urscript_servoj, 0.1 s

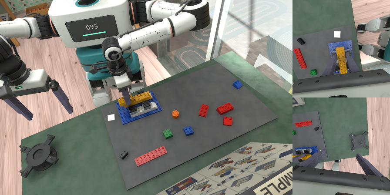R joints 121 29 -103 81 -64 97 -129, 495 -154 237, 0 0 -100, 0 -100 0, 128. L joints 108 31 -101 115 103 -82 5, 373 91 100, 0 0 -100, -98 -22 0, 38. Torso joints 348. Base. Camera 895 177 718, -64 0 -77, 13 99 -10
servoj([2.1086, 0.5049, -1.7960, 1.4211, -1.1165, 1.6852, -2.2511]) # right
rq_move(0) # right
servoj([1.8806, 0.5408, -1.7551, 2.0132, 1.8057, -1.4397, 0.0853]) # left
rq_move(178) # left
set_torso([0.348])
set_base([0.000, 0.000, 0.0000])

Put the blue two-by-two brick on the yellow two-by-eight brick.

servoj([2.1078, 0.5055, -1.7965, 1.4227, -1.1170, 1.6842, -2.2506]) # right
servoj([1.8882, 0.5420, -1.7463, 2.0100, 1.8178, -1.4491, 0.0821]) # left
rq_move(164) # left
set_base([0.000, 0.000, 0.0002])
